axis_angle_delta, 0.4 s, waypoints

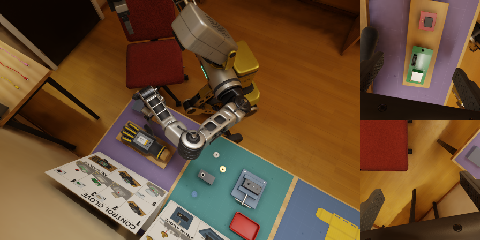R 372 -281 1130, 0 0 -100, 0 100 0, 110. L 389 65 854, 0 1 -100, -82 -57 -1, 100. Base. Camera 336 496 1778, -5 -36 -93, -94 32 -8

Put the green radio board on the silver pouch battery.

right position: 0.0 0.0 0.0
left position: -1.2 1.4 -2.4; rotation: -0.62 0.78 -0.11 0.3; gripper: 5.5
base: 0.0 0.0 0.0
